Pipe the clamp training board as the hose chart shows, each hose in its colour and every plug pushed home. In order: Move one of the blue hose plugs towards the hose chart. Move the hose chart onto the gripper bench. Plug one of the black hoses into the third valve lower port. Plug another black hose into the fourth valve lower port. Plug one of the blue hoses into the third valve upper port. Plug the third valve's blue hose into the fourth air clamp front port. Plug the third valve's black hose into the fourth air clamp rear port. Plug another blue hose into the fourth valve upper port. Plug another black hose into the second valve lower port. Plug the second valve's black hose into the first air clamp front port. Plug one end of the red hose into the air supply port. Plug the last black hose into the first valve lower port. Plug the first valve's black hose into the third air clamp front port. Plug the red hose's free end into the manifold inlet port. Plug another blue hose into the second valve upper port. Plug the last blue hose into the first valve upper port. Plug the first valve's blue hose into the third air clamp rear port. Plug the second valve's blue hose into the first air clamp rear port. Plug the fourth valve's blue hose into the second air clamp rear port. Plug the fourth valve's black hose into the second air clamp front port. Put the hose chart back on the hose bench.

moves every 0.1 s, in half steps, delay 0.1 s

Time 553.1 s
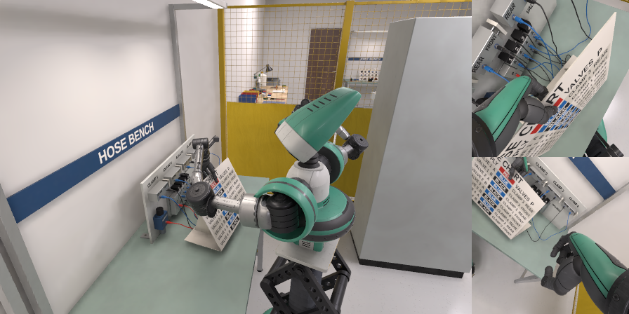C524 R568631600500600500401500511010t517529606i517565608m507543574r490540566l478539559e648625556 L473663539553582480558447438000t516460624i520446626m506451625r488458619l472451609e469633450

L498512500
L498512500t494468482r501504497
L498512500
L500510500
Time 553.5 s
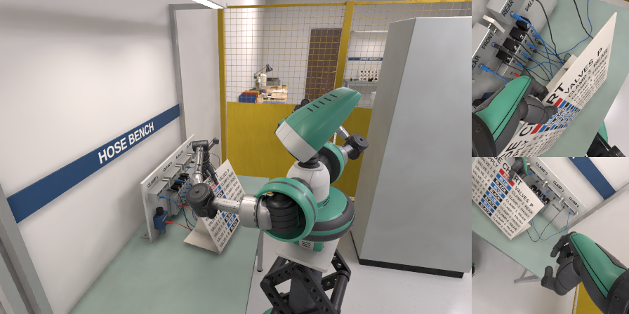C524 R568631600500600500401500511010t517529606i517565608m507543574r490540566l478539559e648625556 L472666539553582480558447438000t516460624i520446625m506451625r488458619l472451609e469634450

L500508500
L498510500
L498512498
L498498500
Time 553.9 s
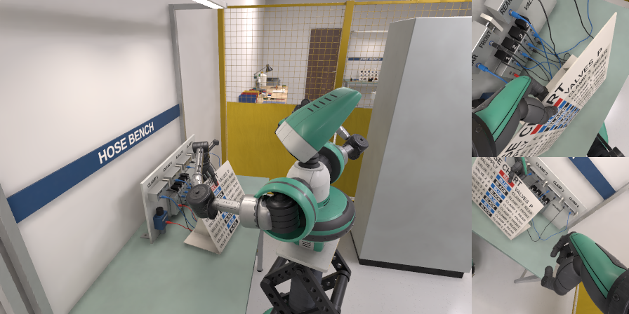C524 R568631600500600500401500511010t517529606i517565608m507543574r490540566l478539559e648625556 L472667539553582480558447438000t516461624i520447625m506451625r488459618l472451609e469635449

hold
hold
hold
hold
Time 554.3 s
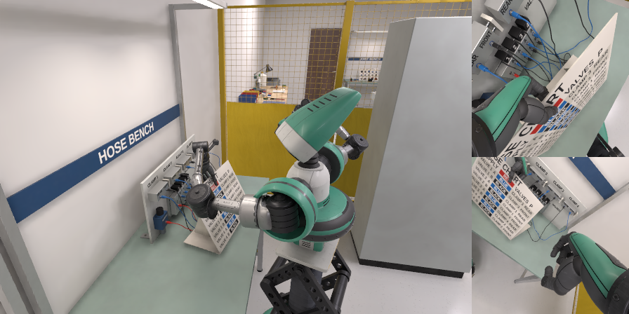C524 R568631600500600500401500511010t517529606i517565608m507543574r490540566l478539559e648625556 L472667539554582480558447438000t516461624i520447625m506451625r488458618l472451609e469635450

hold
Lt497480492i500512495m499505498r501502499
Lt499496499i500502499m500501500r500501500
L500498498t500501500i500499500m500499500r500499500l500499500
Lt499501500i499499500m500498500r500498500l500498500
Lt499501500i500498500m501497500r499497500l500497500
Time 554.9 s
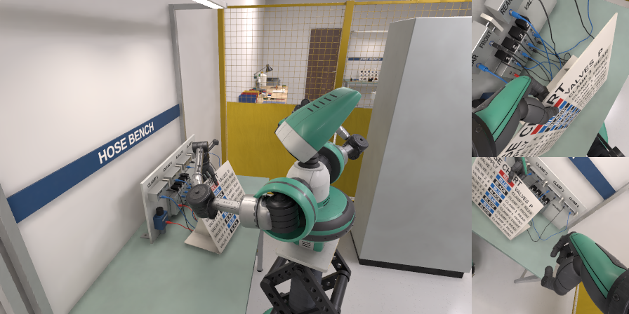C524 R568631600500600500401500511010t517529606i517565608m507543574r490540566l478539559e648625556 L472667539554582480558447438000t517463625i521445626m505450625r487458618l472450609e469635449

Lt499501499i500497500m501497500r499497500l500497500
Lt498506499i500493500m501490500r499493500l500491500
Lt498513499i500488500m499485500r498480503l500483501
Lt498520499i500487500m499481501r499478503l500480501
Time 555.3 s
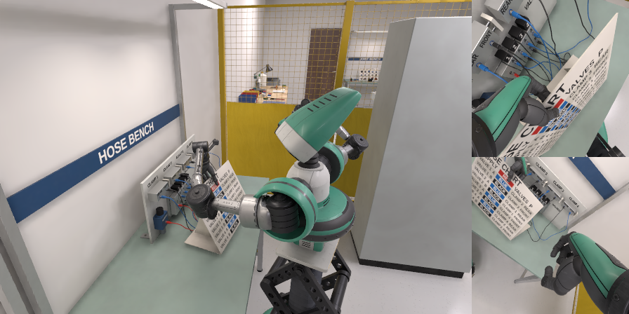C524 R568631600500600500401500511010t517529606i517565608m507543574r490540566l478539559e648625556 L472667539554582480558447438011t516468624i520440625m506443625r486452618l472443609e469635449

Lt498520499i500487500m498486500r500483502l500485500
L500500500t500507500m499491500r502489501l501490499
Lt500499501r502491500
Lt500495501i501499500l501497500
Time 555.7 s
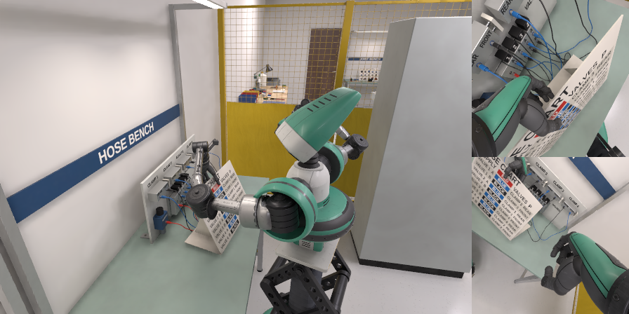C524 R568631600500600500401500511010t517529606i517565608m507543574r490540566l478539559e648625556 L472667539554582480558447438045t515486624i520426625m504426625r487429622l472424609e469635449

hold
L498494500
L492484503
L484466505
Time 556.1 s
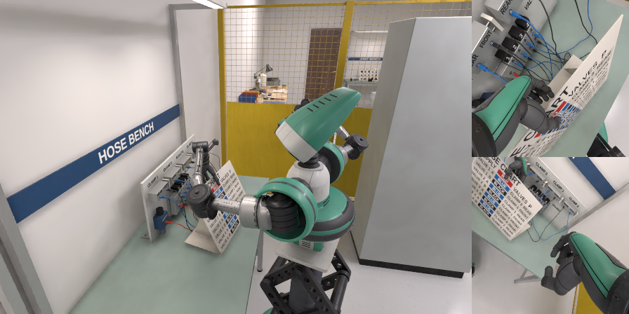C524 R568631600500600500401500511010t517529606i517565608m507543574r490540566l478539559e648625556 L472666539554582480558447438042t515482624i521425626m504425625r487425621l473422609e469634450

L471444508
L463426512
L463414516
L471422512
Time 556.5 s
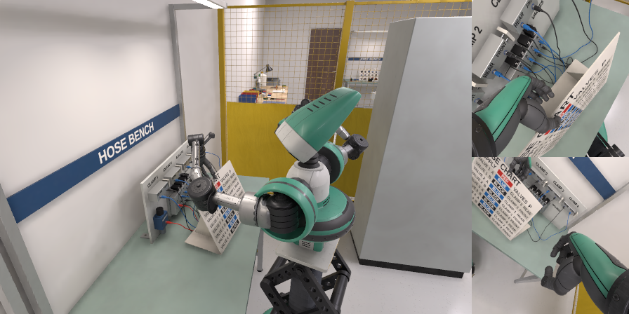C524 R568631600500600500401500511010t517529606i517565608m507543574r490540566l478539559e648625556 L466654541554582480558447438042t515482624i521425626m504425625r487425621l473422609e472625455

L483454507
hold
hold
L500500498
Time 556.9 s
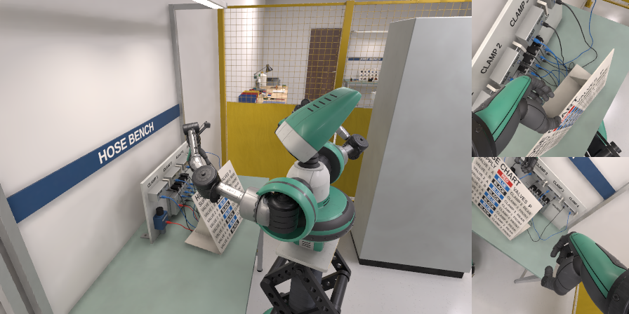C524 R568631601500600500401500511010t517529606i517565608m507543574r490540566l478539559e648625556 L463646542554582480558447438042t515482624i521425626m504425625r487425621l473422609e474621458

hold
L500498494
L497492478
L493486455502502500500e469500450
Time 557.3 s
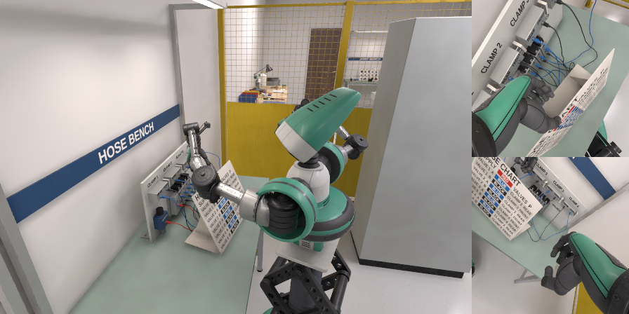C524 R568631601500600500401500511010t517529606i517565608m507543574r490540566l478539559e648625556 L463646541554582480558447438042t515482624i521425626m504425625r487425621l473422609e472621456

L489478429508504501500e454500417
L486474407514504503500e447506390
L484470387518506507500e452520373
L482470375517508509500e465524367
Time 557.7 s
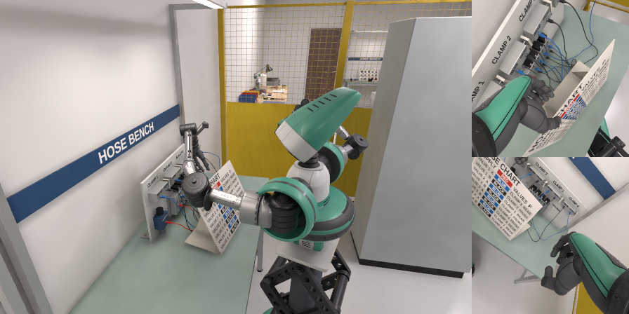C524 R568631601500600500401500511010t517529606i517565608m507543574r490540566l478539559e648626556 L461642526551584485557453433042t515482624i521425626m504425625r487425621l473422609e463623435

L483468369515508509500
L483472369513506511500
L483476369513506513500
L483478367511508513500
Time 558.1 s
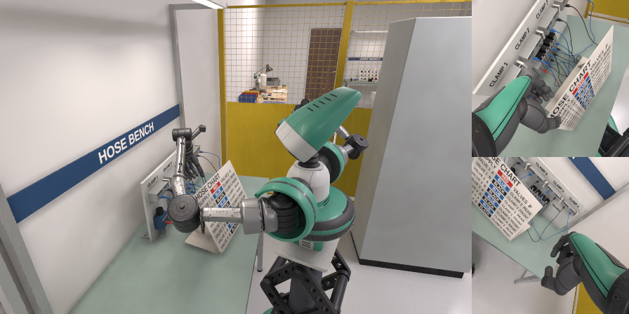C524 R568631600500600500401500511010t517529606i517565608m507543574r490540566l478539559e648625556 L457636500543590493558466426042t515482624i521425626m504425625r487425621l473422609e460627408

L481478364509508513500
L479480362509506515500
L479482366509506515500
L481484368507506515500e566480378
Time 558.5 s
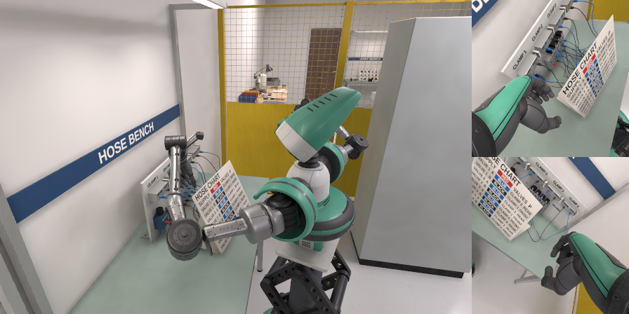C524 R568631600500600500401500511010t517529606i517565608m507543574r490540566l478539559e648625556 L453632473533594498558478421042t515482624i521425626m504425625r487425621l473422609e468628381

L481484368505506516500
L483486367503504516500
L487488367503504516500
L489488367501504516500
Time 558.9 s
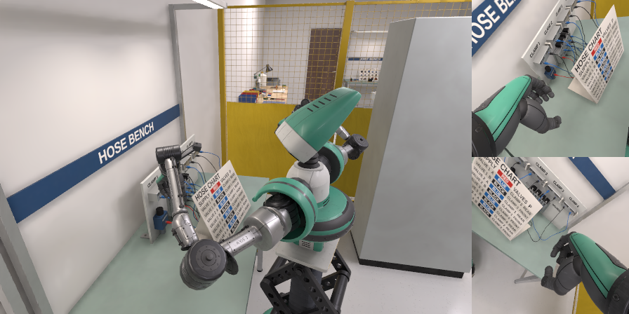C524 R568631600500600500401500511010t517529606i517565608m507543574r490540566l478539559e648625556 L449630447522597501557488419042t515482624i521425626m504425625r487425621l473422609e488621358

L487488367501504518500e623456430
L483492369499504518500
L481496370499504520500
L482500377497504518500
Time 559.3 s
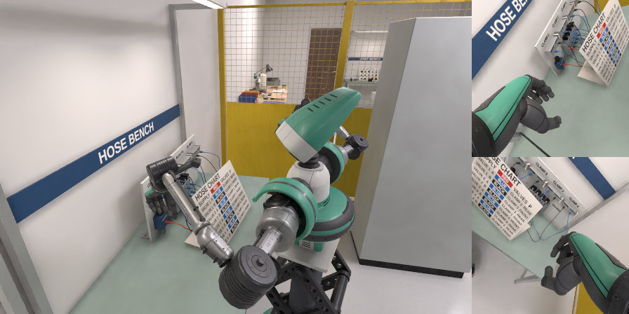C524 R568631600500600500401499511010t517529606i517565608m507543574r490540566l478539559e648625556 L446628420510600501555496417042t515482624i521425626m504425625r487425621l473422609e512614346

L485506391497504514500
L486510411497502510500
L486510433
L491508455498500502500
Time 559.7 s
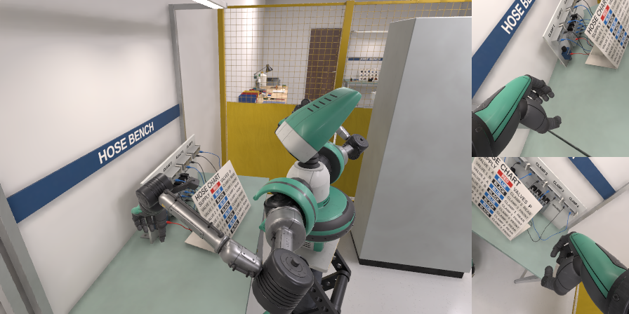C524 R568631600500600500401500511010t517529606i517565608m507543574r490540566l478539559e648625556 L442629398500600500554500416042t515482624i521425626m504425625r487425621l473422609e523613343

L495504480
hold
hold
L500498500
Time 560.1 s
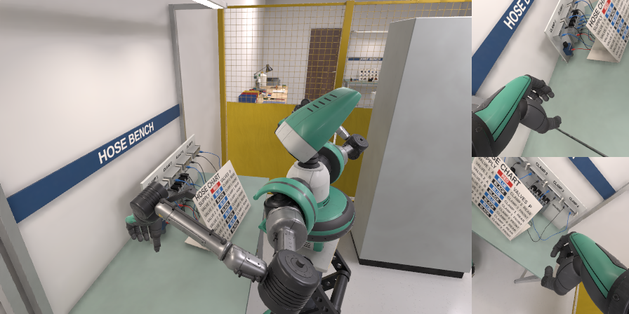C524 R568631600500600500401500511010t517529606i517565608m507543574r490540566l478539559e648625556 L441630394500600499554500416042t515482624i521425626m504425625r487425621l473422609e524613343

hold
hold
hold
hold
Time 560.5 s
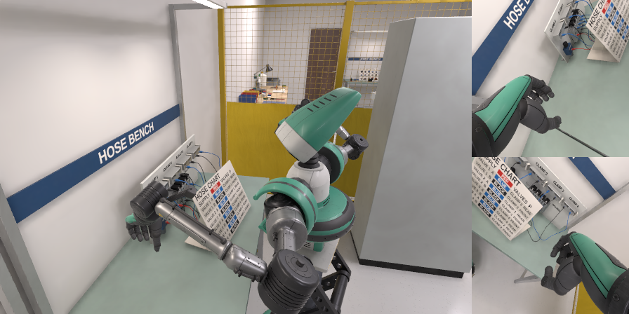C524 R568631600500600500401500511010t517529606i517565608m507543574r490540566l478539559e648625556 L441630394500600499554500416042t515482624i521425626m504425625r487425621l473422609e524613343

hold
hold
hold
hold
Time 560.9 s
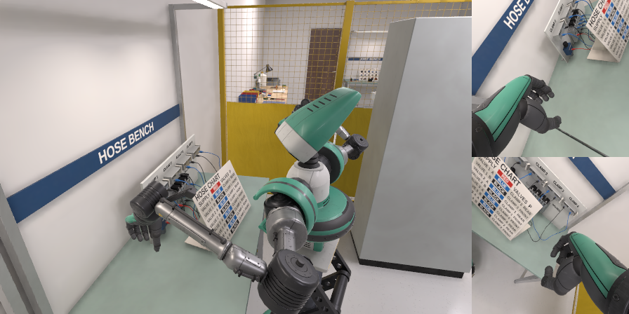C524 R568631600500600500401500511010t517529606i517565608m507543574r490540566l478539559e648625556 L441630394500600499554500416042t515482624i521425626m504425625r487425621l473422609e524613343

done
